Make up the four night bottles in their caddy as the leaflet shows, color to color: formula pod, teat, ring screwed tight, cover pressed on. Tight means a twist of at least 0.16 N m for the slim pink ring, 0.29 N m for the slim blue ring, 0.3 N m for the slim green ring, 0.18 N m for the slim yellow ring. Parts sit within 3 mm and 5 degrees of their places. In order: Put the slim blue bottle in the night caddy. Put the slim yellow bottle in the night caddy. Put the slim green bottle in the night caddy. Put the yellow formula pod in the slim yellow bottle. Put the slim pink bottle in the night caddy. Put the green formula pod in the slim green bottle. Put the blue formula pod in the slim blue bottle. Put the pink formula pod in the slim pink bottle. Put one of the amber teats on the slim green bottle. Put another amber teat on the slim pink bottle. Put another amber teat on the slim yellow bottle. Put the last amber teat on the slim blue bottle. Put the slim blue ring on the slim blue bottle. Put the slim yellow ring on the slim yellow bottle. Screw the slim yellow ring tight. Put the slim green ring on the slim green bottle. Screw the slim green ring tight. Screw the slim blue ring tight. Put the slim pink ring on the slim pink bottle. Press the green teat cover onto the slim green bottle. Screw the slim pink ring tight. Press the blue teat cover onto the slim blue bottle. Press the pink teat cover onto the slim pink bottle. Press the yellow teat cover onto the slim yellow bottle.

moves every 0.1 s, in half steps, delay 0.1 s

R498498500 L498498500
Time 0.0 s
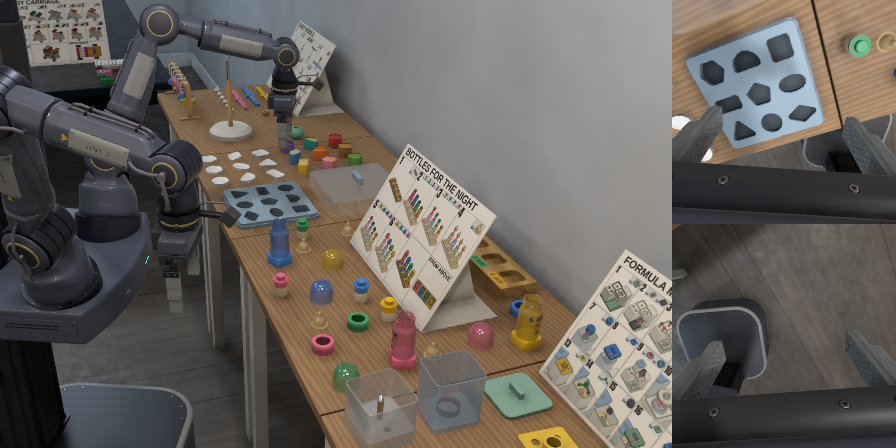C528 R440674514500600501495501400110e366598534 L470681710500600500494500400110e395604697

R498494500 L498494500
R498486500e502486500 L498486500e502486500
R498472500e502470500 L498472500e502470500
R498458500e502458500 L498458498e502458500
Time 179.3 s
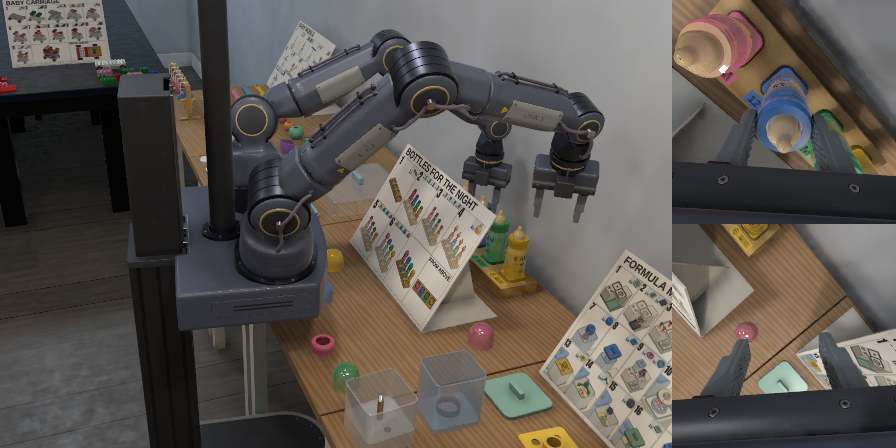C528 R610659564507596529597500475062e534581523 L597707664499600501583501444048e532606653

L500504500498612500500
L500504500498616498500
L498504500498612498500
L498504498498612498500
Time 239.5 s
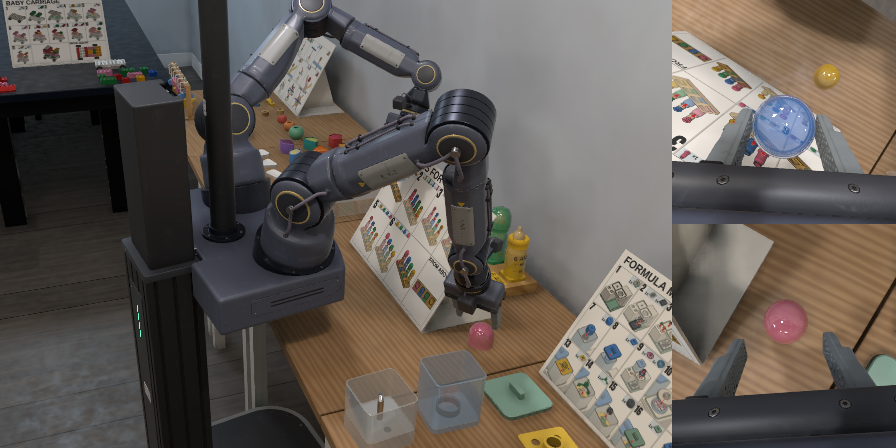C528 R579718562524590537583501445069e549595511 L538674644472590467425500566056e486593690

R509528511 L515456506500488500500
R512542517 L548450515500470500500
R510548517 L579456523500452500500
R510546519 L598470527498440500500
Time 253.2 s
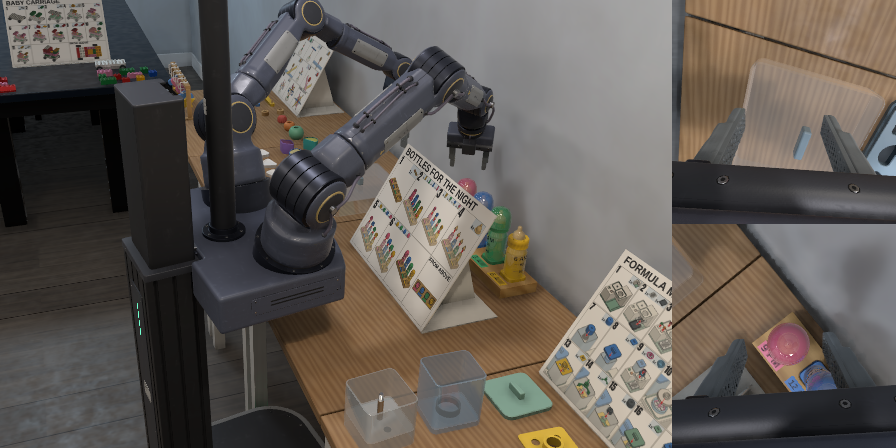C528 R589682684510590543597500478069e549600595 L544693729500600499415500448069e480598699

R457418477492500501500
R436440467490500501500
R417462457488500503500
R402486452486500504500
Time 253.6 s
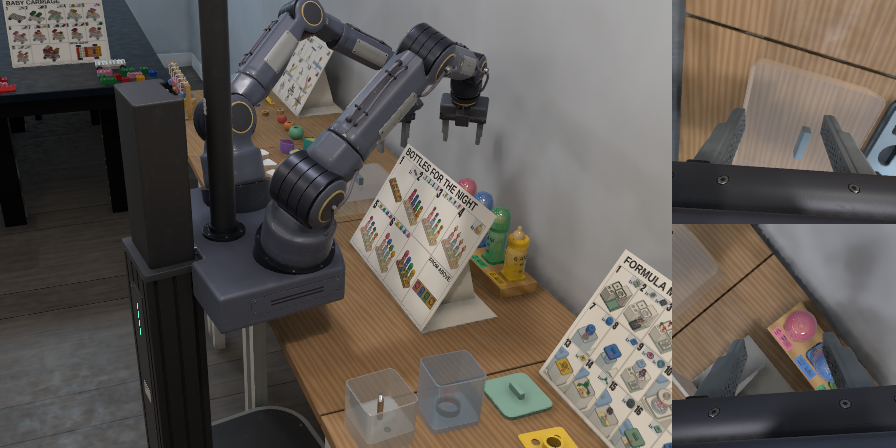C528 R580665680509592538597500477069e542587590 L544693729500600499415500448069e480598699

R396500451484500504500
R394506451484500504500
R392506450484500504500
R394506447484500504500
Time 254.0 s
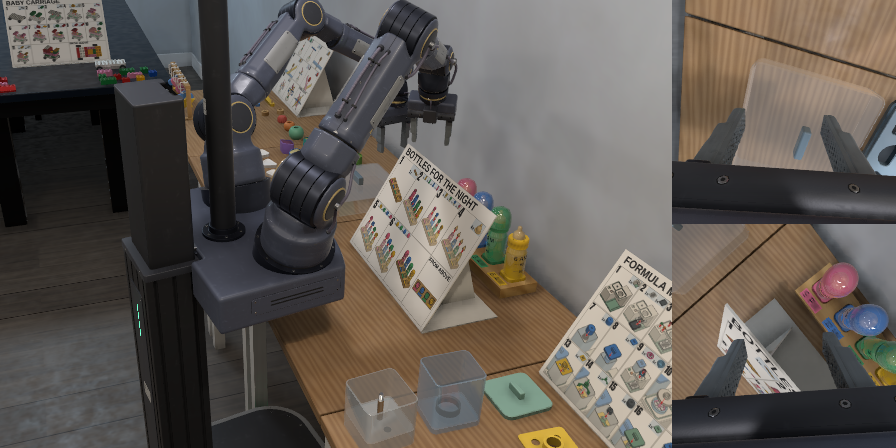C528 R559664670507596528597500477069e532576585 L544693729500600499415500448069e480598699

R389508444483500506500
R391508444483500506500
R395508445484500504500
R397506443484500504500
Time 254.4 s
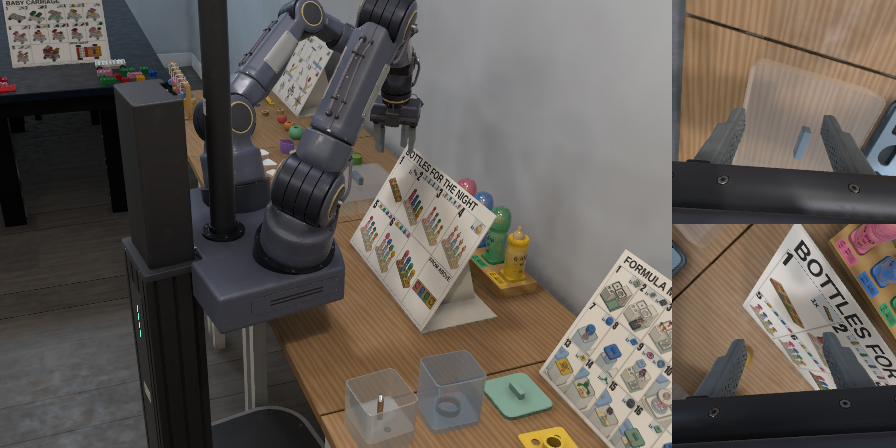C528 R536666659504598517597500477069e522570582 L544693729500600499415500448069e480598699

R397510443484500504500
R408528450486502504500
R423552458488500503500
R440576470490500503500
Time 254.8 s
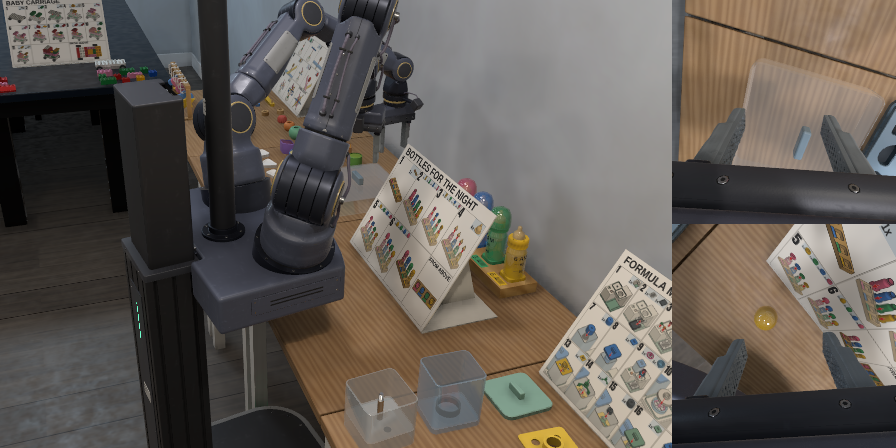C528 R515669648502600507597500477069e514566580 L544693729500600499415500448069e481598699

R458592481494500503500
R474598485496500502500
R484598486
R491596489
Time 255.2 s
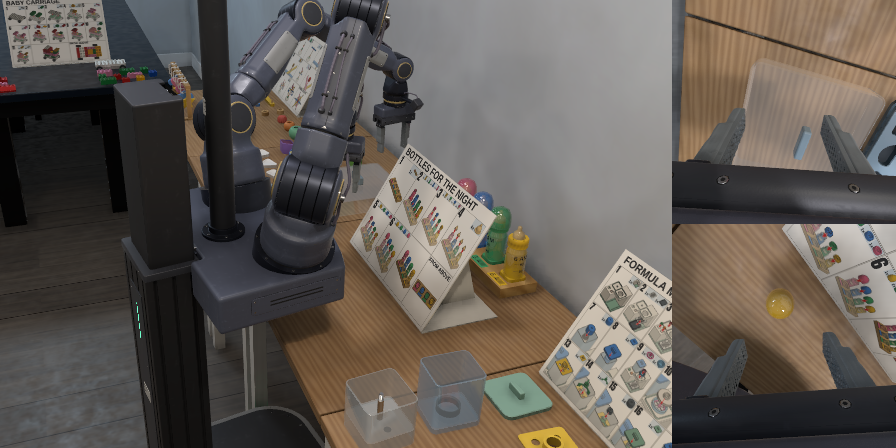C528 R505688644500600501597500476069e511571592 L544693729500600499415500448069e481598699

R493596491500500500500
R495592494
R498584496500500500500
R498568496
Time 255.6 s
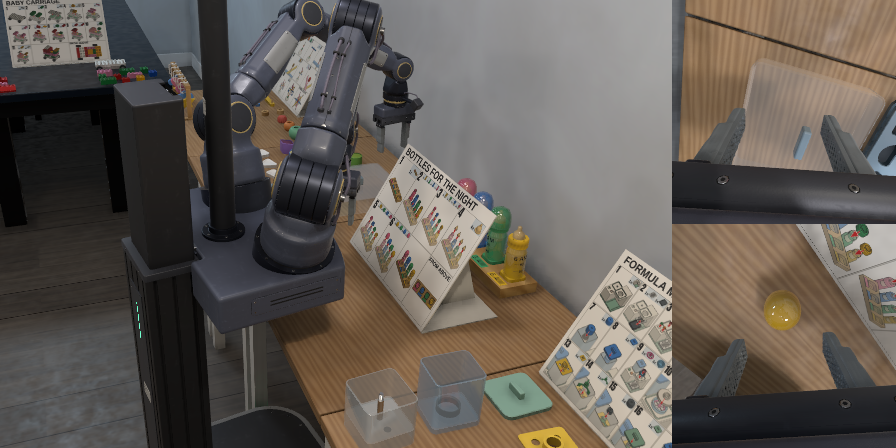C528 R504708643500600500597500477069e510581606 L544693729500600500415500448069e481598699

R498546496
R498524498
hold
hold
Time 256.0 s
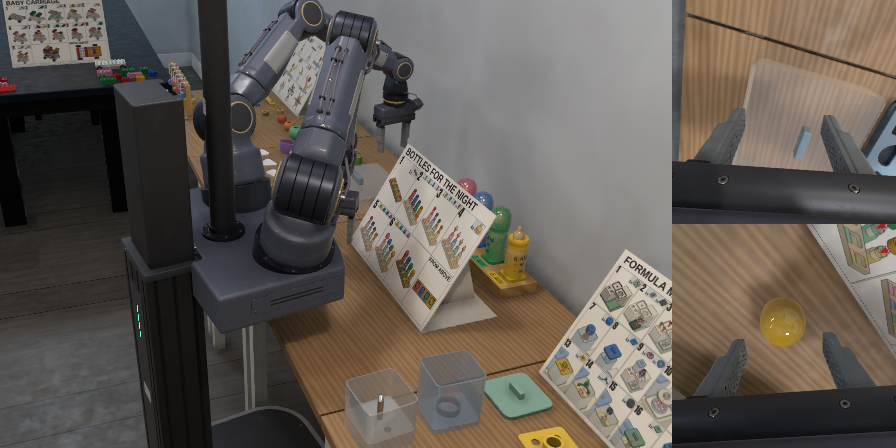C528 R504719642500600500597500477069e509588614 L544693729500600500415500448069e481598699

hold
R498520496
R495542494
R495558494
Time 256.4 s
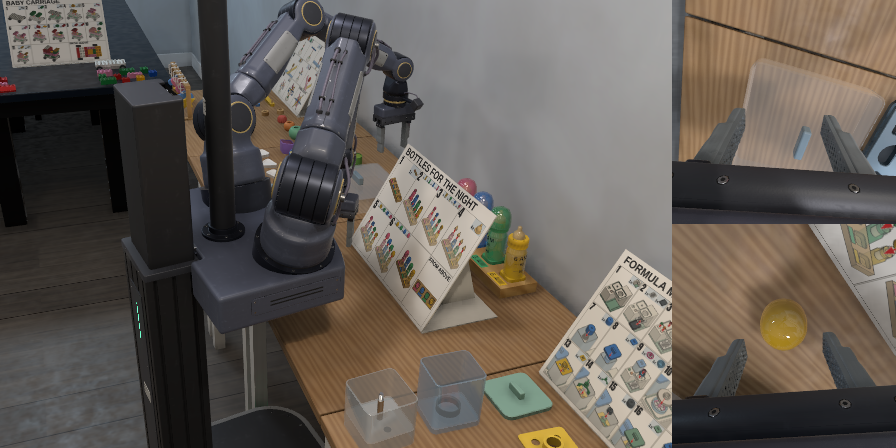C528 R503722642500600500597500477069e509589615 L544693729500600500415500448069e481598699

R498560498
R498552498
R498538498
R500518496
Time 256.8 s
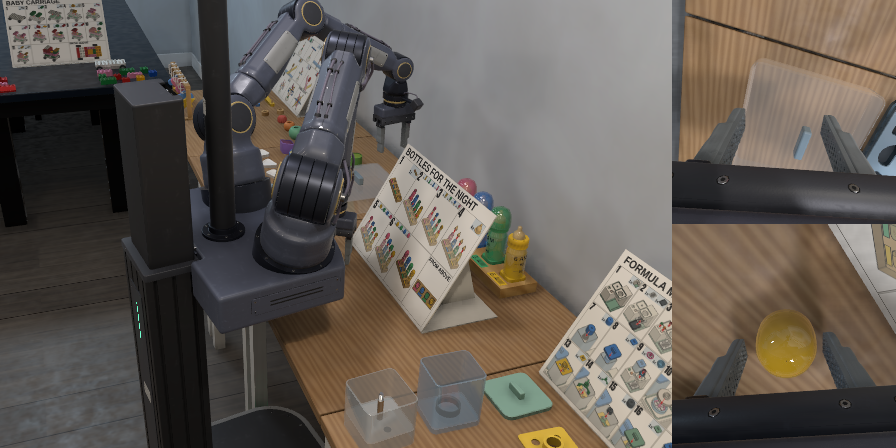C528 R503734642500600500597500477069e507599622 L544693729500600499415500448069e481598699

hold
hold
R500498498500500500478
hold
hold
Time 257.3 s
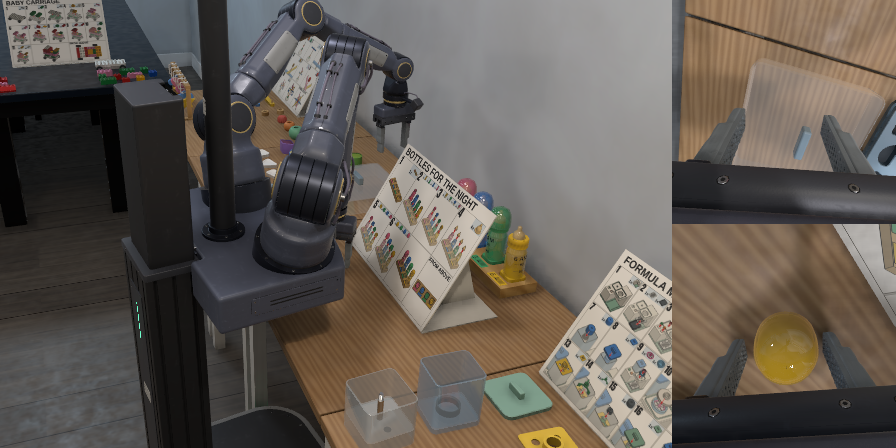C528 R503736642500600500597500477069e507601623 L544693729500600500415500448069e481598699

hold
hold
hold
R500498498
R500492498
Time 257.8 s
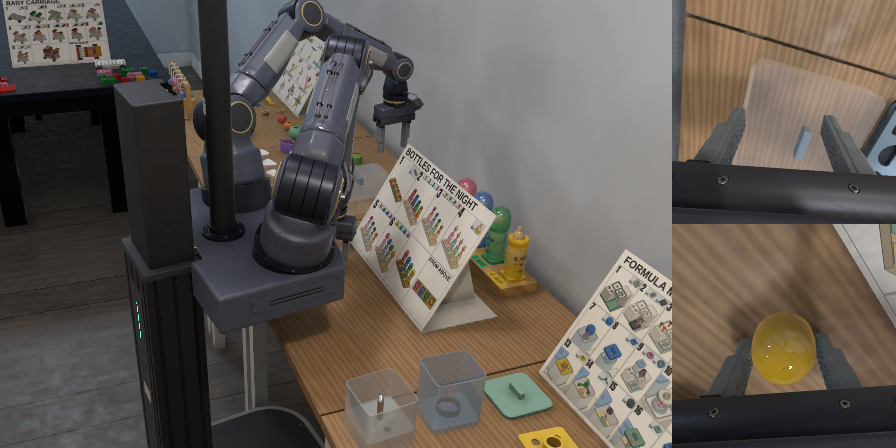C528 R503736642500600500597500477055e507601623 L544693729500600499415500448069e481598699

R500482496
R500462496
R502444498
R502440500
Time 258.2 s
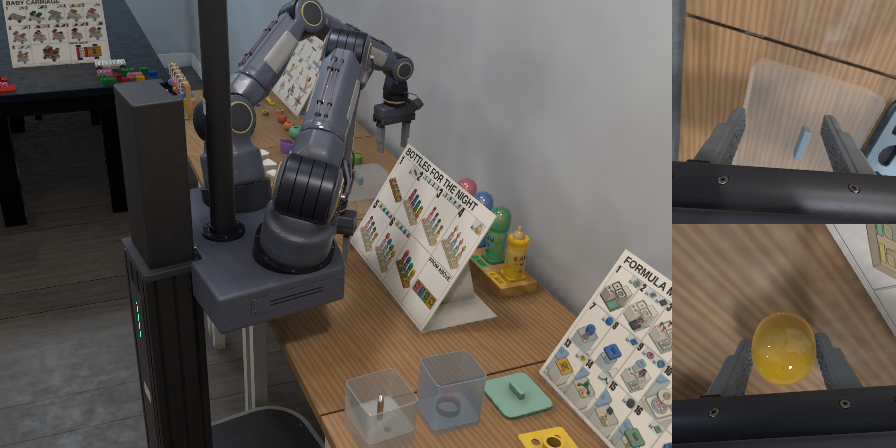C528 R503730642500600500597500477055e507598621 L544693729500600499415500448069e481598699

R500454498
R498474498
hold
R500498498
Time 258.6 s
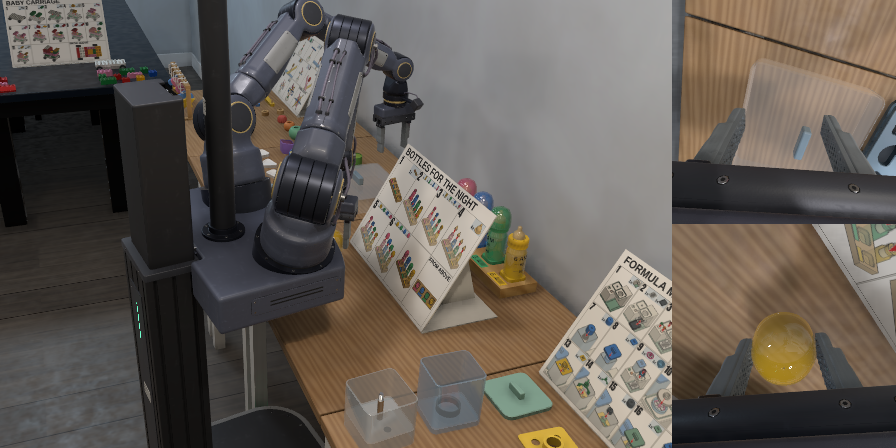C528 R503722642500600500597500477055e508590616 L544693729500600499415500448069e481598699

hold
hold
hold
R500500498
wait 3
R502474498
R502446498
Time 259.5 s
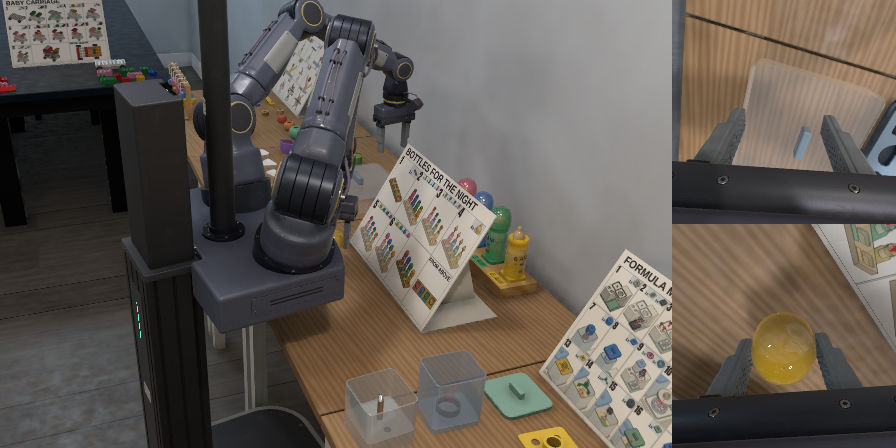C528 R503722642500600500597500477055e508590616 L544693729500600499415500448069e481598699

R504416498
R506398495e524438427
R511388495e527438417
R515384494e521442413
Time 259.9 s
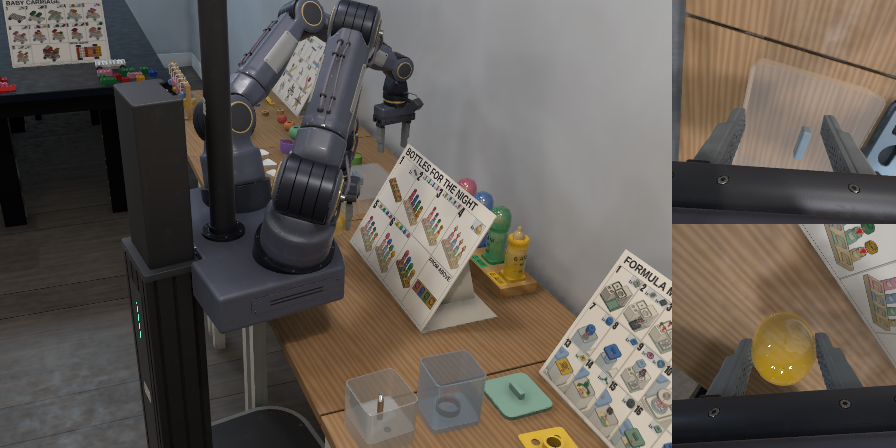C528 R504706642500600500597500477055e511579604 L544693729500600499415500448069e481598699

R523386493e517452414
R536392494e517462420
R553402492
R569418486
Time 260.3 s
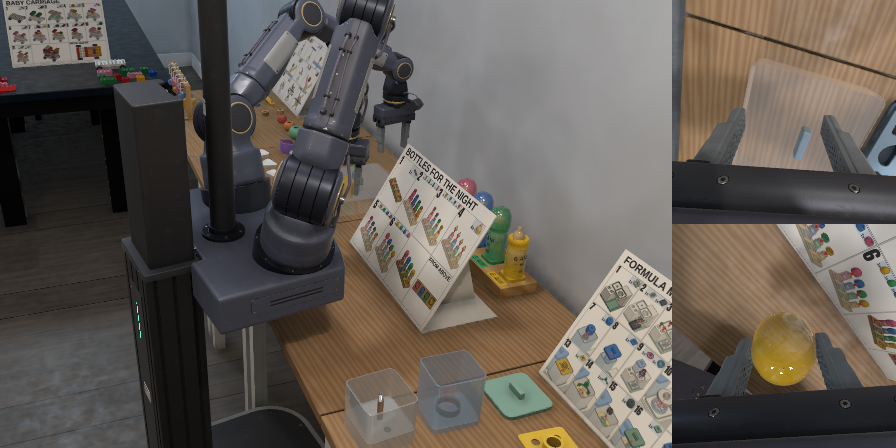C528 R509683641500600501597500477055e515569586 L544693729500600499415500448069e480598699

R591446482
R604470480
R614480477500500500500
R614482475
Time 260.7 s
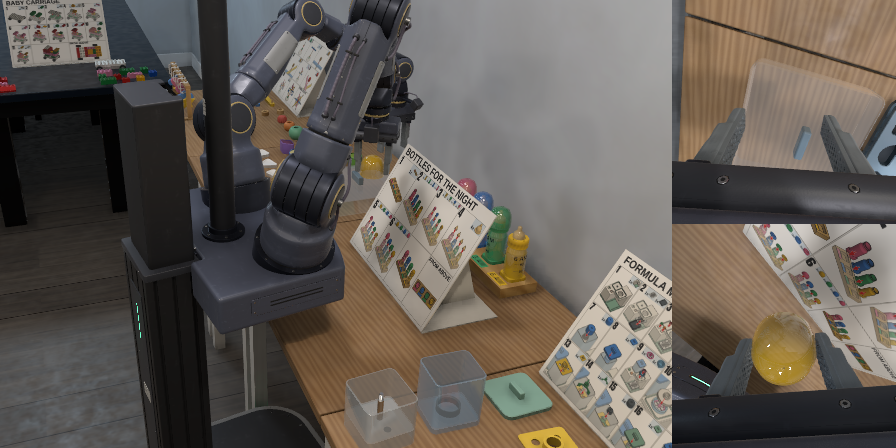C528 R528670638499600500597501477055e521566575 L544693729500600500415500448069e481598699

R616478473
R614476475
R610478478500498498500
R609484482
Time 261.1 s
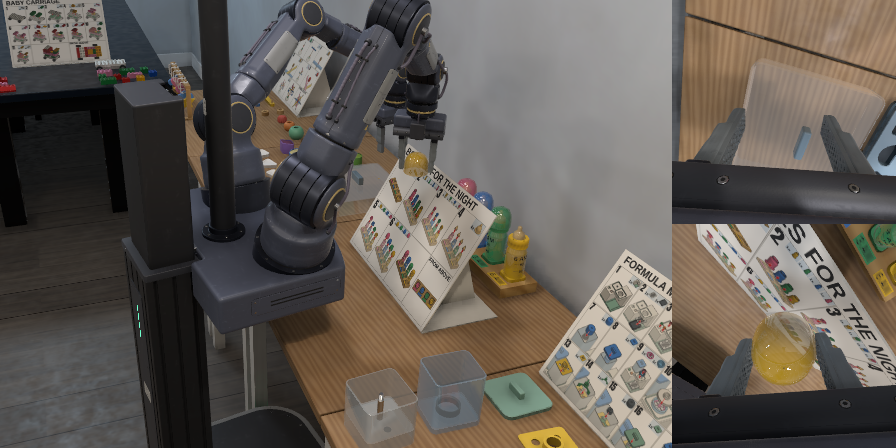C528 R552666633499600500597501477055e528568569 L544693729500600500415500448069e480598699

R605482482
R605476482
R609474482
R613478482
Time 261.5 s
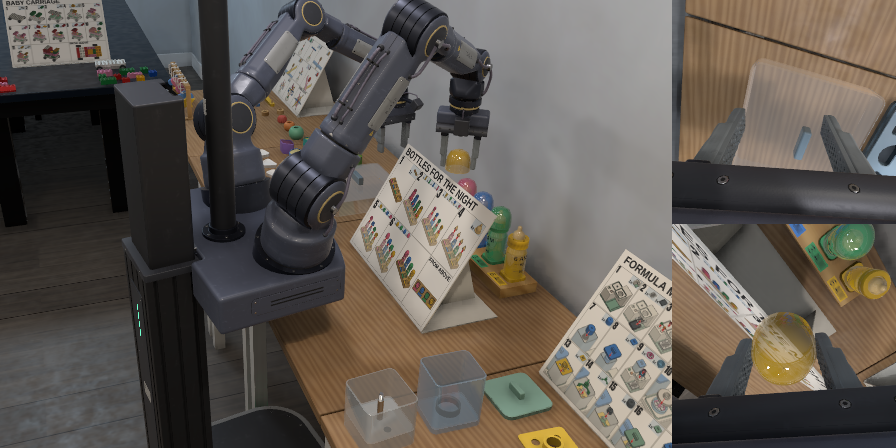C528 R575662630499600500598501478055e536573569 L544693729500600500415500448069e480598699

R613484482
R611492484
R591528486
R565566489500498500500
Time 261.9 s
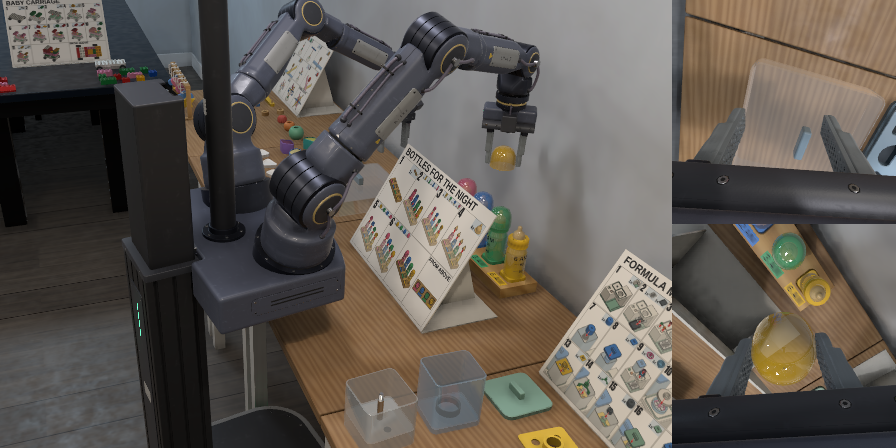C528 R599658626499600500597501478055e546581571 L544693729500600500415500448069e480598699

R539588492
R525592493
R513596494502500498500
R506594497
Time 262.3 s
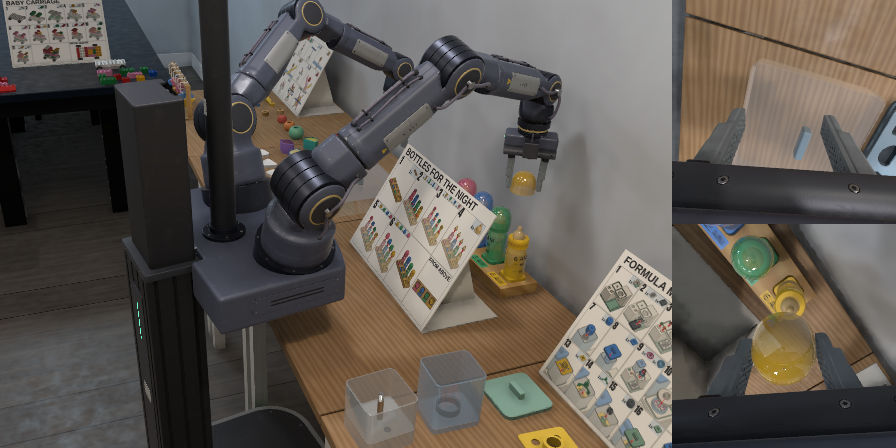C528 R610675624499600500598501479055e554592575 L544693729500600500415500448069e480598699

R502576496
R502550496
R500522496
hold
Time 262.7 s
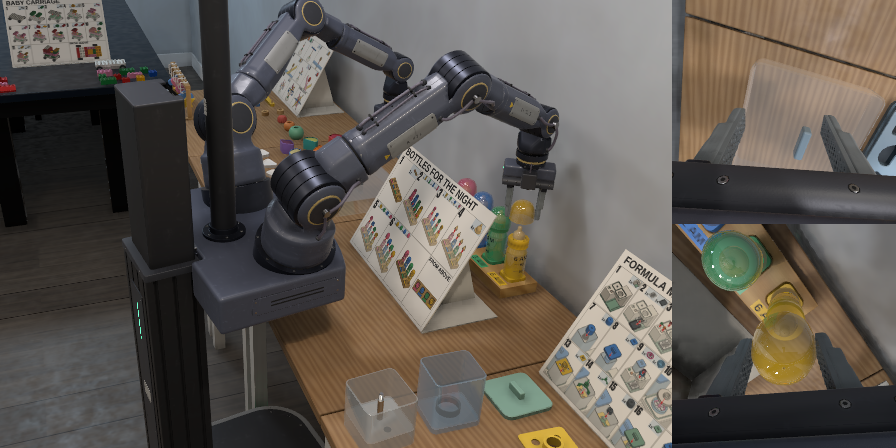C528 R611691624499600500598501479055e558598577 L544693729500600500415500448069e480598699

hold
hold
hold
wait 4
R498518498
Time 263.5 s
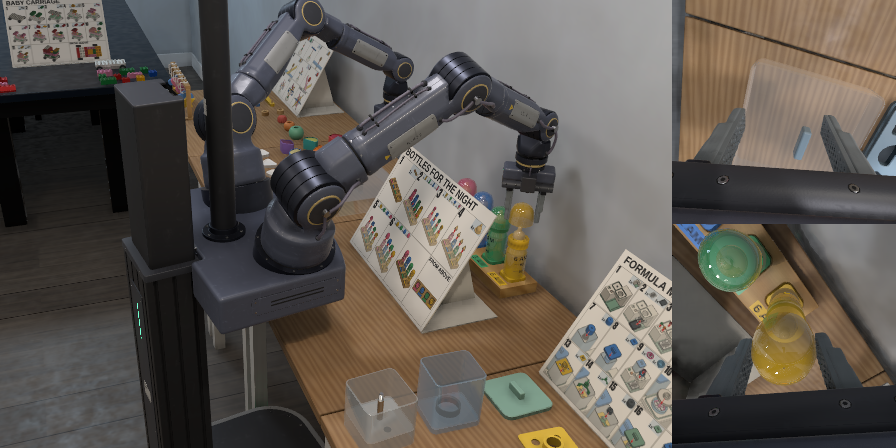C528 R611692624500600500598501479055e558598577 L544693729500600500415500448069e480598699

R500538498
R502548496
R504544496
R502536498
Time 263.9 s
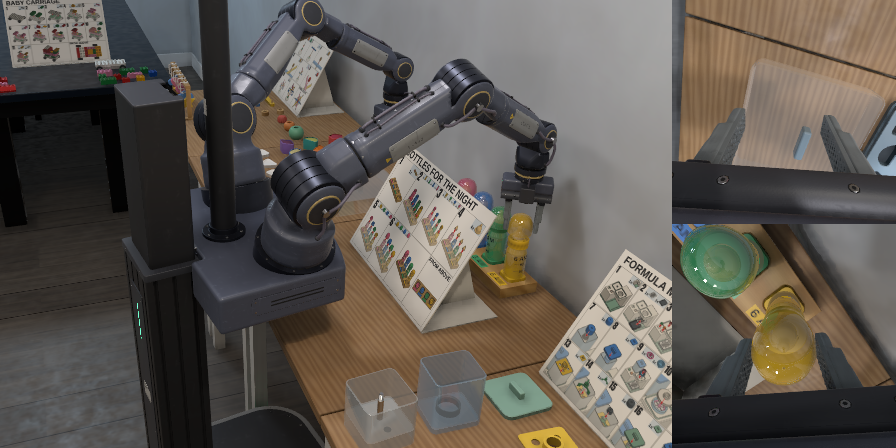C528 R611700624499600500598501479055e560602578 L544693729500600500415500448069e480598699

R500526498
R500520498
R498516498
R500516498
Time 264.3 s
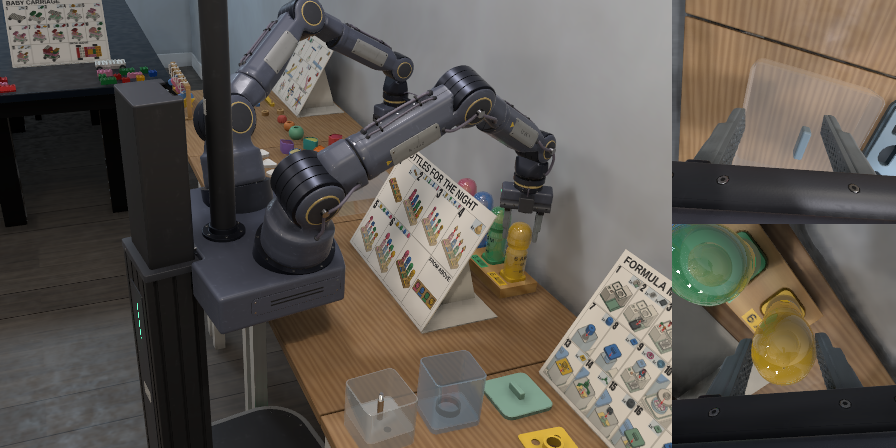C528 R612704624499600500598501479055e561605579 L544693729500600500415500448069e480598699

hold
R500516498
hold
R500514498
R500508498
R500502498
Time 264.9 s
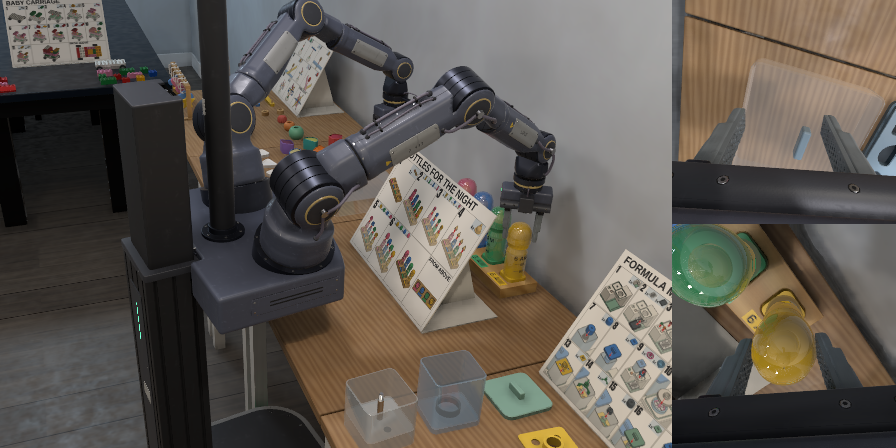C528 R612704624499600501598501479055e561606579 L544693729500600500415500448069e481598699

R500496498
R498490498
hold
hold
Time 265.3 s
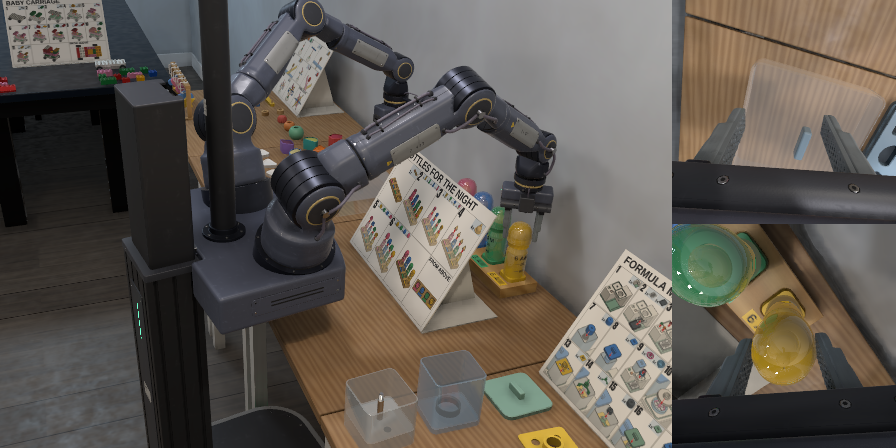C528 R612704624499600500598501479055e561605579 L544693729500600500415500448069e480598699

hold
R500496498
hold
R498502498
R498508498500500500514
R498508498
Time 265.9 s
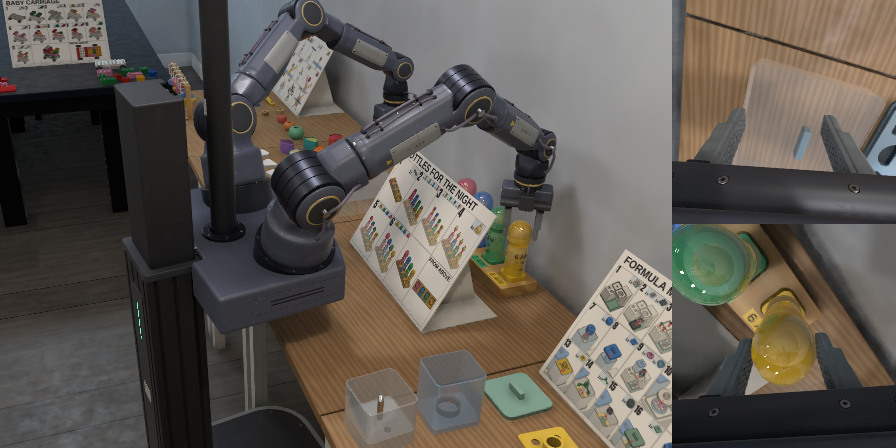C528 R612703624499600500598501479055e561605579 L544693729500600500415500448069e480598699

hold
hold
hold
hold
